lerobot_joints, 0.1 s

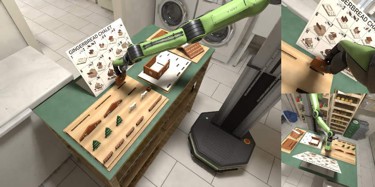R joints 34 42 38 -64 67, 478 -666 109, 0 0 -100, 2 -100 0, 4, tips 15 35 124, 24 53 126, 6 55 125, -10 41 60. Torso joints 866. Base. Camera 960 -123 836, -48 -40 -78, -63 78 -1
{"j1.pos": 34.1, "j2.pos": 42.2, "j3.pos": 37.8, "j4.pos": -63.5, "j5.pos": 67.0, "grip.pos": 4, "thumb_x.pos": 14.6, "thumb_y.pos": 35.2, "thumb_z.pos": 124.4, "index_x.pos": 24.3, "index_y.pos": 52.8, "index_z.pos": 125.5, "middle_x.pos": 5.8, "middle_y.pos": 54.6, "middle_z.pos": 125.0, "ring_x.pos": -10.4, "ring_y.pos": 41.0, "ring_z.pos": 59.5, "t1.pos": 866.5, "forward.pos": 0.0, "left.pos": 0.0, "turn_left.pos": 0.0}

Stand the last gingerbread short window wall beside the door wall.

{"j1.pos": 34.4, "j2.pos": 42.2, "j3.pos": 36.9, "j4.pos": -62.7, "j5.pos": 66.9, "grip.pos": 0, "thumb_x.pos": 16.0, "thumb_y.pos": 47.3, "thumb_z.pos": 120.3, "index_x.pos": 22.3, "index_y.pos": 46.6, "index_z.pos": 122.8, "middle_x.pos": 5.5, "middle_y.pos": 50.3, "middle_z.pos": 123.0, "ring_x.pos": -10.4, "ring_y.pos": 41.7, "ring_z.pos": 58.0, "t1.pos": 894.4, "forward.pos": 0.1, "left.pos": 0.0, "turn_left.pos": 0.0}
